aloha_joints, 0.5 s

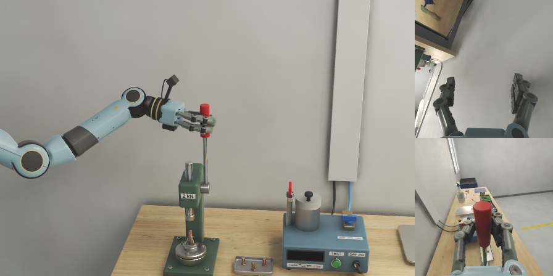R joints 48 23 66 -40 -56 -131, 699 -627 429, 56 -81 -18, -82 -57 1, 12. L joints -49 -10 141 23 -41 -22, 289 172 160, 81 -21 -54, 11 97 -21, 104. Torso joints 645. Camera -385 -1980 1084, 57 73 -37, 78 -62 -1
[-0.853, -0.182, 2.467, 0.396, -0.708, -0.375, 1.00, 0.845, 0.407, 1.145, -0.691, -0.980, -2.278, 0.12, 0.645]

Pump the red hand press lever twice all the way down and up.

[-0.860, -0.174, 2.469, 0.401, -0.700, -0.373, 1.00, 0.772, 0.493, 1.249, -0.537, -1.000, -2.172, 0.00, 0.645]
